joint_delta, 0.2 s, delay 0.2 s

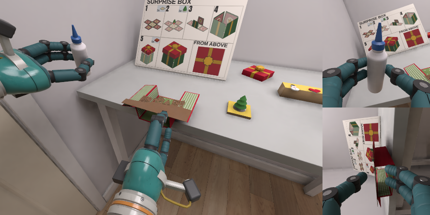R joints 25 6 -72 90 -72 -93 -90, 405 -4 37, 97 -25 -1, -1 0 -100, 30, tips 0 -24 146, 12 23 147, -12 23 146. L joints 6 28 -9 121 30 -26 68, 508 185 150, 90 -42 -9, -42 -84 -34, 25, tips 0 22 145, 12 -20 147, -12 -21 146. Torso joints 484. Base. Head 0 38. Camera 195 0 252, 79 0 -62, 0 -100 0

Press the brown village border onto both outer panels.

R532450510437526539505501t500500500i500500500m500500500 L500500500500500500500485t500494498i500506498m500503499 B500500500
